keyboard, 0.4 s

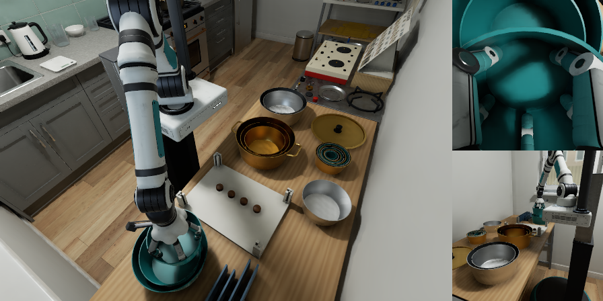R -173 687 267, 0 100 0, 73 0 68, 102, tips 0 -62 149, 54 -17 151, 34 47 151, -34 46 151, -57 -17 151. Base. Camera 835, -2 74 67, 100 3 0

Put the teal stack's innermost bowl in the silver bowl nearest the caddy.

> d90 r6 w30 z56
